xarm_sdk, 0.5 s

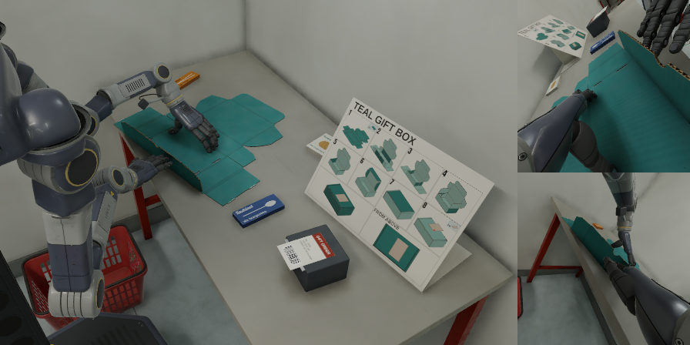R 333 99 812, 23 15 -96, 81 52 27, 27, tips 55 104 74, 26 141 101, 5 151 105, -15 143 100, -40 123 85. L 553 206 797, 2 -1 -100, -28 96 -2, 96, tips 15 37 106, 21 -130 107, 2 -133 108, -13 -131 104, -31 -125 83. Base. Camera -60 -914 1774, 47 59 -66, 78 -62 0
right.set_servo_cartesian([332.9, 98.6, 811.7, 164.2, 0.1, 122.7])
right.set_gripper_position(239)
right.move_thumb(55.0, 103.8, 74.2)
right.move_index(26.3, 140.5, 100.7)
right.move_middle(4.6, 151.1, 105.1)
right.move_ring(-15.5, 143.0, 99.6)
right.move_little(-40.2, 123.2, 85.1)
left.set_servo_cartesian([553.0, 205.5, 796.6, -178.9, 0.8, -164.0])
left.set_gripper_position(850)
left.move_thumb(14.8, 36.9, 105.5)
left.move_index(21.2, -130.3, 106.9)
left.move_middle(2.2, -132.5, 107.5)
left.move_ring(-12.6, -131.1, 104.3)
left.move_little(-30.7, -125.2, 83.1)
base.move(0.0, 0.0, 0.0)

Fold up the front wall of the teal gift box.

right.set_servo_cartesian([360.7, 88.6, 823.1, 172.7, 0.0, 122.7])
right.set_gripper_position(240)
right.move_thumb(54.9, 103.8, 74.2)
right.move_index(27.1, 143.5, 96.9)
right.move_middle(4.3, 153.6, 101.8)
right.move_ring(-20.7, 149.2, 89.4)
right.move_little(-40.1, 123.2, 84.7)
left.set_servo_cartesian([550.2, 205.0, 786.1, -179.5, 0.1, -164.3])
left.move_thumb(13.3, 33.6, 108.7)
left.move_index(21.2, -130.3, 107.0)
left.move_middle(3.7, -125.0, 111.5)
left.move_ring(-12.4, -131.9, 104.0)
left.move_little(-30.5, -125.3, 83.0)
base.move(0.1, 0.0, 0.0)
